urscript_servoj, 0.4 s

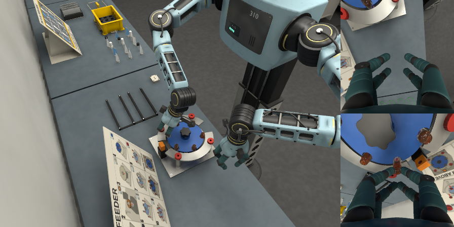R joints 76 0 -108 77 -115 84 -133, 453 6 972, 21 -27 -94, 79 61 0, 8, tips 18 -11 131, 19 13 131, -19 6 130, -19 -6 130. L joints 65 77 -86 128 72 -77 35, 352 281 1031, 0 0 -100, -95 31 0, 28, tips 19 22 131, 19 -22 132, -19 -22 131, -19 22 131. Torso joints 877. Base. Camera 718 538 1753, -31 -57 -76, -87 50 -2
servoj([1.3280, 0.0046, -1.8881, 1.3523, -2.0076, 1.4652, -2.3230]) # right
rq_move(236) # right
set_thumb([0.018, -0.011, 0.131]) # right
set_index([0.019, 0.013, 0.131]) # right
set_middle([-0.019, 0.006, 0.130]) # right
set_ring([-0.019, -0.006, 0.130]) # right
servoj([1.1270, 1.3507, -1.5065, 2.2393, 1.2623, -1.3458, 0.6058]) # left
rq_move(191) # left
set_thumb([0.019, 0.022, 0.131]) # left
set_index([0.019, -0.022, 0.132]) # left
set_middle([-0.019, -0.022, 0.131]) # left
set_ring([-0.019, 0.022, 0.131]) # left
set_torso([0.877])
set_base([0.000, 0.000, 0.0000])

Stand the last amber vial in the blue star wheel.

servoj([1.3247, 0.0036, -1.8909, 1.3451, -2.0086, 1.4594, -2.3269]) # right
rq_move(255) # right
set_thumb([0.018, -0.006, 0.129]) # right
set_index([0.019, 0.005, 0.128]) # right
set_middle([-0.019, 0.000, 0.127]) # right
set_ring([-0.019, -0.001, 0.128]) # right
servoj([1.1274, 1.3479, -1.5063, 2.2368, 1.2631, -1.3470, 0.6058]) # left
rq_move(190) # left
set_index([0.019, -0.023, 0.132]) # left
set_middle([-0.019, -0.021, 0.131]) # left
set_ring([-0.019, 0.021, 0.131]) # left
set_base([0.000, 0.000, -0.0004])
